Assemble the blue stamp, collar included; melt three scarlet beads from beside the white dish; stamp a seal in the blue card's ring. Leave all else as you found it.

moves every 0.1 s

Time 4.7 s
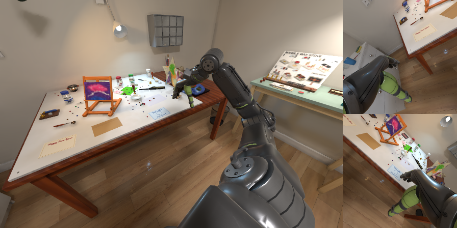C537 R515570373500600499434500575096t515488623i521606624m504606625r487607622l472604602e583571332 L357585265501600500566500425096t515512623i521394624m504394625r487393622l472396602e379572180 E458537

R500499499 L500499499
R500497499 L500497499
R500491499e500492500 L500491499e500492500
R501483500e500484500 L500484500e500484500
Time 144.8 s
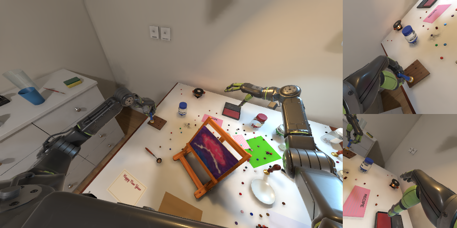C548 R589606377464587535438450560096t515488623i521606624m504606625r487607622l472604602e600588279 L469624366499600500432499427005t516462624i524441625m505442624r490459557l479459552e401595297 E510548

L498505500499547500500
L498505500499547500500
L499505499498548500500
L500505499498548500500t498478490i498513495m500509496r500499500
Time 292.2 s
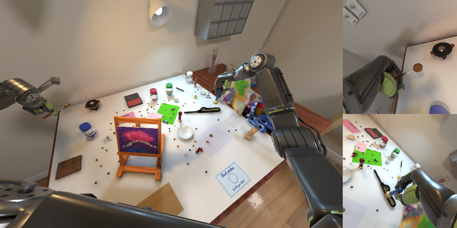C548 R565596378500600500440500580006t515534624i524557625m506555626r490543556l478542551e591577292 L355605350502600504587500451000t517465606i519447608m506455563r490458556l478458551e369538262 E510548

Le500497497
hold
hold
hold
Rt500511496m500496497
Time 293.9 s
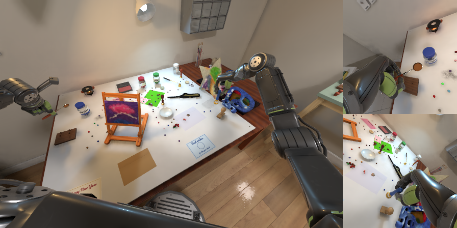C548 R565596378500600500440500580006t514535624i524556625m506556625r490543556l478542551e591577292 L355604350503600504587500451000t518465606i519447608m506455563r490457556l478458551e369537261 E510548

B466463500
B472469501
B478477501
B486485500
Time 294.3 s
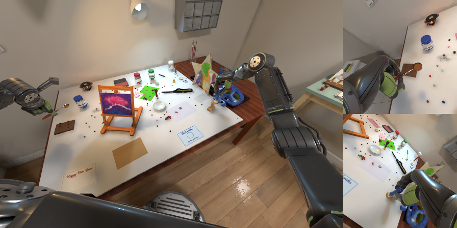C548 R565596378499600500440499580006t514535624i524556625m506556625r490543556l478542551e591577291 L354604350503600504587500451000t518465606i519447608m506455563r490457556l478458551e369537261 E510548

B494493500
hold
hold
Rt502511497m500496499
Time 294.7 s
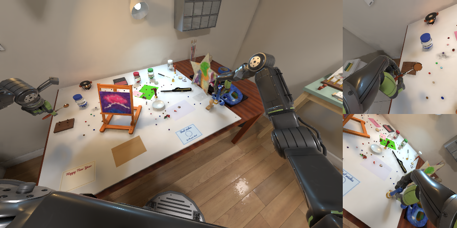C548 R565596378500600500440500580006t514535624i524556625m506556625r490543556l478542551e591577291 L355605350503600504587500451000t518465606i519447608m506455563r490457556l478458551e369537261 E510548

hold
hold
hold
hold
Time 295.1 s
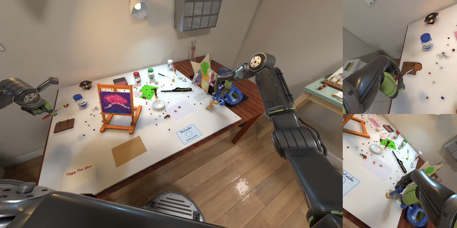C548 R566596378500600500440500580006t515535624i524557625m506556626r490543556l478542551e592577292 L355604350503600504587500451000t518465606i519447608m506455563r490457556l478458551e369537261 E510548

hold
hold
hold
hold
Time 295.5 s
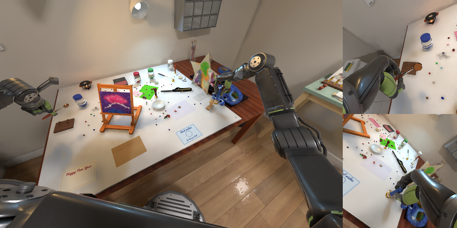C548 R565596378500600500440500580006t515535624i524557625m506556626r490543556l478542551e592577291 L355605350503600504587500451000t518465606i519447608m506455563r490457556l478458551e369537261 E510548

L512498487
L524499474501499500500
L532499466
L535499464
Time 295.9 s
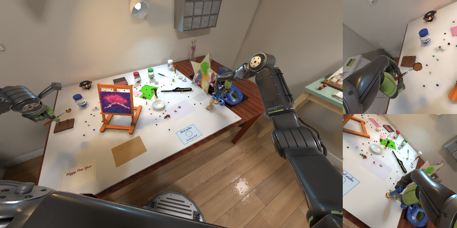C548 R566596378500600500440500580006t515535624i524557625m506556626r490543556l478542551e592577291 L365605339503600505588500452000t518465606i519447608m506455563r490457556l478458551e370528256 E510548

L537500464501499499500
L539501466
L542500472500499499500
L546500479
